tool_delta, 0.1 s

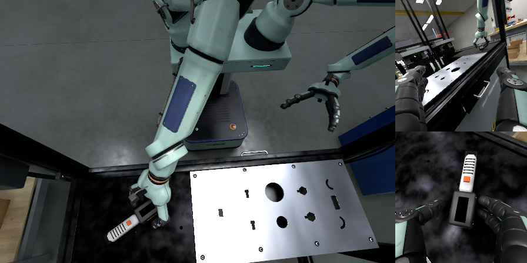R -148 680 23, -30 83 -47, -68 16 72, 74, tips 0 -48 176, 15 48 178, -15 48 178. L 442 631 367, -65 2 -76, -72 29 63, 152, tips 0 92 177, 15 -91 178, -15 -91 178. Camera 724, 2 91 42, 100 -2 0

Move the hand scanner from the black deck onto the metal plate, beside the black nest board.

R500501506501500500505t500497500i500502500m500502500 L500500500
